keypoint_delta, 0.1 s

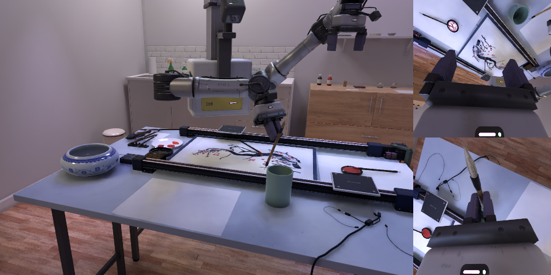R 222 279 894, 26 76 -60, -95 9 -30, 9. L 483 13 1067, 0 100 0, -98 0 -20, 94. Base. Camera 1333, 0 31 95, 100 0 0

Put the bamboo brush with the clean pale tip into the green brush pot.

R537501529502489489520486490 L500500500 B500500500
